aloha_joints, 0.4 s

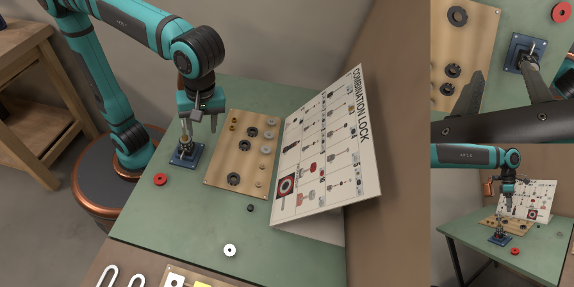R joints 44 -12 106 0 87 -140, 399 -321 167, -1 0 -100, -99 -12 1, 50. Camera 406 -769 655, 4 63 -78, 100 -6 0
[0.760, -0.217, 1.849, -0.002, 1.515, -2.450, 0.46]

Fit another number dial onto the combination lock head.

[0.748, -0.065, 1.840, 0.004, 1.363, -2.483, 0.46]
